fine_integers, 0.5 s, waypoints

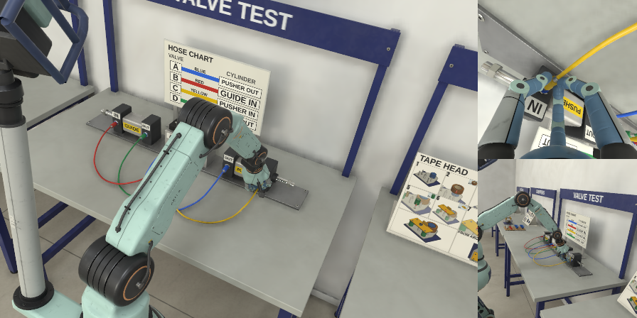R 651 -53 67, 46 1 -89, -16 98 -7, 7, tips 0 -18 150, 5 5 146, -7 6 147. Base. Camera -432 -418 1032, 74 31 -60, 46 -88 11
65131,-5265,6696,-2377,26574,-434,723,0,-1825,15049,524,529,14583,-697,594,14661,0,0,0

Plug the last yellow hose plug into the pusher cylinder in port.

65170,-5200,6621,-2395,26638,-443,0,0,822,13553,-576,-1071,13483,303,-406,13861,22,3,2
